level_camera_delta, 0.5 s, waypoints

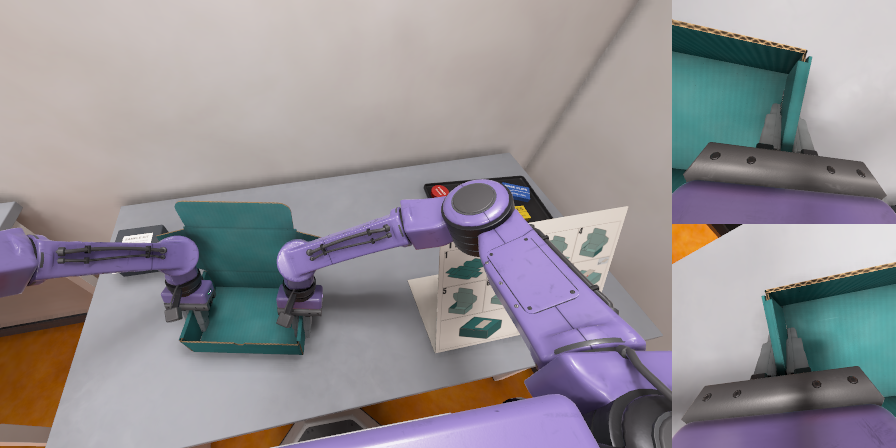R -79 708 223, -1 93 -37, -100 0 3, 13. L -328 714 239, -1 94 -35, -100 0 2, 13. Base. Head -9 53. Camera 741, 0 80 60, 100 0 0

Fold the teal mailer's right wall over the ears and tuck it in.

R500512501499501500497 L499499495497502500515 B500500500
